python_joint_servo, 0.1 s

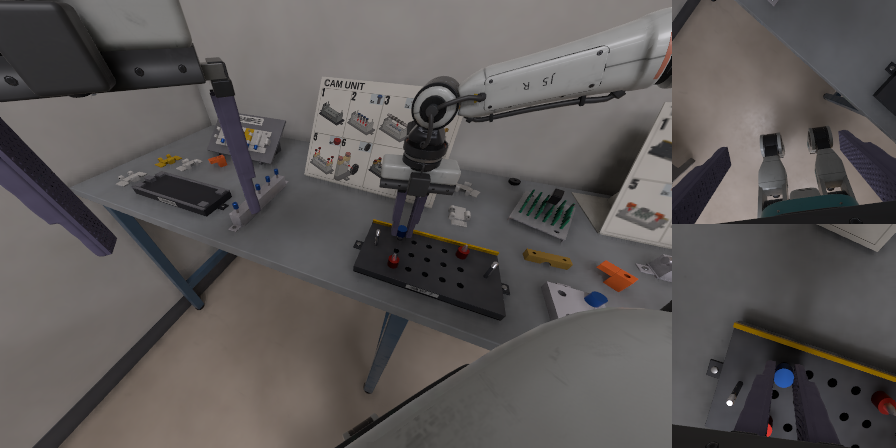R joints -32 127 27 113 -65 70 -105, 405 -327 49, 0 0 -100, -61 -79 0, 21. L joints 112 14 -68 90 -67 115 -94, 371 31 249, 0 0 -100, 0 -100 0, 128. Torso joints 277. Base. Head -26 43. Camera 145 -36 402, 66 -32 -68, -44 -90 0
right.servo_j([-0.566, 2.214, 0.476, 1.972, -1.127, 1.216, -1.837])
right.gripper.move(0.021)
left.servo_j([1.946, 0.238, -1.186, 1.565, -1.168, 2.014, -1.645])
left.gripper.move(0.128)
torso.move(0.277)
base.move(0.000, 0.000, 0.000)
head.move(-0.450, 0.749)

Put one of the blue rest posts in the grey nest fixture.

right.servo_j([-0.570, 2.213, 0.473, 1.978, -1.133, 1.208, -1.832])
right.gripper.move(0.000)
head.move(-0.448, 0.749)
